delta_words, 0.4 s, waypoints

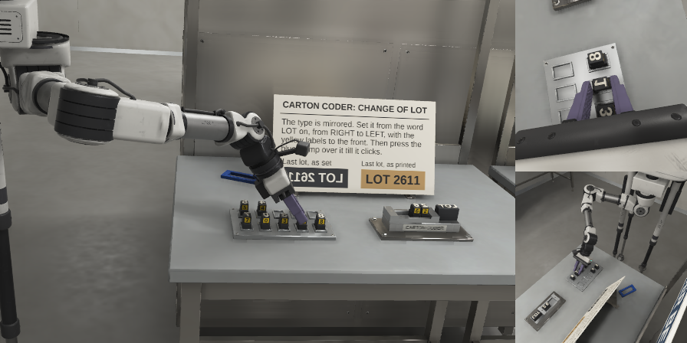R 127 526 1185, 58 81 5, 9 0 -100, 28. Base. Camera 571, 2 34 94, 100 -7 0

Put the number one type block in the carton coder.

R up 6 close 16
